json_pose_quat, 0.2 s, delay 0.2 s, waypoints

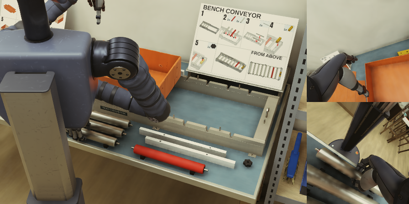R 236 -36 30, 29 -12 -95, -88 36 -31, 30, tips 16 24 124, 21 69 125, 4 69 125, -12 69 122, -28 65 110. L 586 -85 374, 0 0 -100, -100 0 0, 96, tips 15 12 123, 21 -106 124, 4 -106 125, -13 -107 122, -28 -104 102. Base. Camera -959 -361 1132, 78 3 -62, 3 -100 -2
{"right": {"position": [0.236, -0.036, 0.030], "rotation": [0.087, -0.550, 0.820, -0.130], "gripper": 0.030, "thumb": [0.016, 0.024, 0.124], "index": [0.021, 0.069, 0.125], "middle": [0.004, 0.069, 0.125], "ring": [-0.012, 0.069, 0.122], "little": [-0.028, 0.065, 0.110]}, "left": {"position": [0.586, -0.085, 0.374], "rotation": [0.000, 0.707, -0.707, 0.000], "gripper": 0.096, "thumb": [0.015, 0.012, 0.123], "index": [0.021, -0.106, 0.124], "middle": [0.004, -0.106, 0.125], "ring": [-0.013, -0.107, 0.122], "little": [-0.028, -0.104, 0.102]}, "base": [0.000, 0.000, 0.000]}

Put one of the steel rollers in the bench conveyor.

{"right": {"position": [0.242, -0.040, 0.095], "rotation": [0.065, -0.550, 0.827, -0.095], "gripper": 0.015, "thumb": [0.020, 0.067, 0.105], "index": [0.020, 0.046, 0.117], "middle": [0.005, 0.055, 0.121], "ring": [-0.012, 0.062, 0.120], "little": [-0.028, 0.066, 0.110]}, "left": {"position": [0.587, -0.085, 0.374]}}
